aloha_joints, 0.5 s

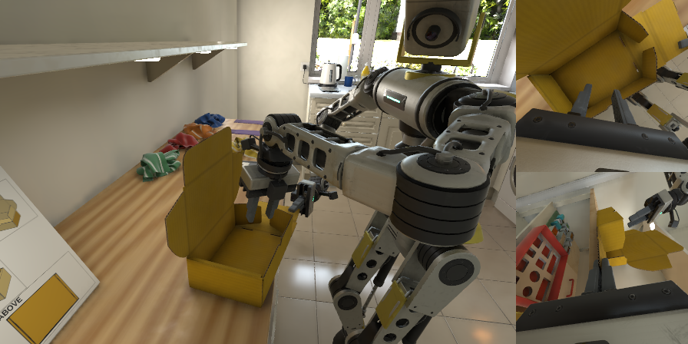R joints 32 55 -100 104 -122 -41 -110, 322 -72 4, 53 85 0, 0 0 100, 2. L joints 81 52 -85 116 81 -76 -1, 428 155 131, 16 -19 -97, -90 -43 -7, 37. Torso joints 447. Base. Camera 448 740 487, -2 -92 -40, -100 1 2
[1.415, 0.906, -1.481, 2.017, 1.408, -1.333, -0.015, 0.34, 0.556, 0.953, -1.737, 1.819, -2.137, -0.724, -1.920, 0.02, 0.447, 0.000, 0.000, 0.000]

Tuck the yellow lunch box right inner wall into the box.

[1.404, 0.680, -1.502, 2.001, 1.385, -1.325, -0.154, 0.38, 0.553, 0.943, -1.740, 1.802, -2.142, -0.734, -1.915, 0.00, 0.451, 0.000, 0.000, 0.000]
